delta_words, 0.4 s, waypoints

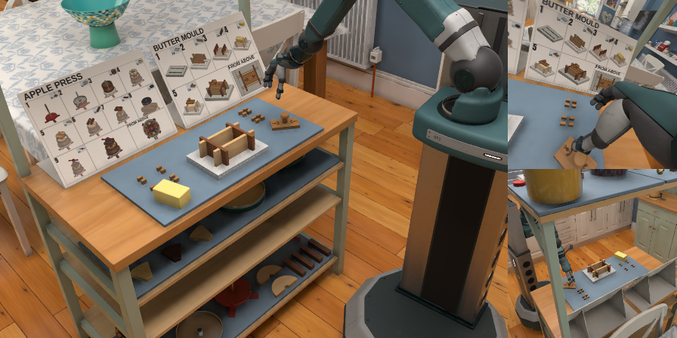R 26 825 1582, -29 95 -12, -37 0 93, 75, tips 15 1 124, 21 91 126, 4 92 125. Base. Camera 961, -3 59 81, 100 4 0

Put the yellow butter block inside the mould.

R left 1 near 1 open 1t500500500i500500500m500500500 B527500481
